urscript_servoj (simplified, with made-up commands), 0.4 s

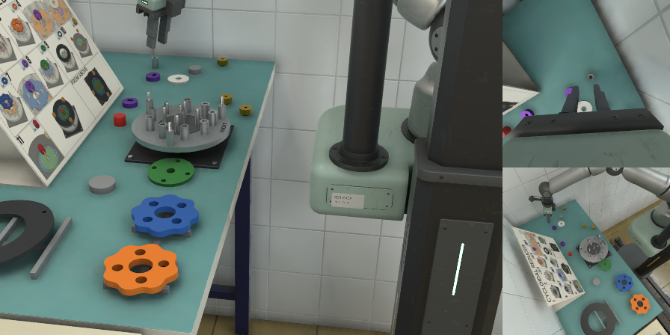R joints -42 64 29 54 -29 55 4, 470 604 76, 10 19 -98, 90 -44 1, 28. Torso joints 533. Camera -1028 182 614, 86 12 -49, 14 -99 1
servoj([-0.7279, 1.1188, 0.5049, 0.9416, -0.5123, 0.9625, 0.0641])
rq_move(191)
set_torso([0.533])

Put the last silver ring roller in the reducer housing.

servoj([-0.7501, 1.2089, 0.4893, 0.8126, -0.5086, 0.9648, 0.0707])
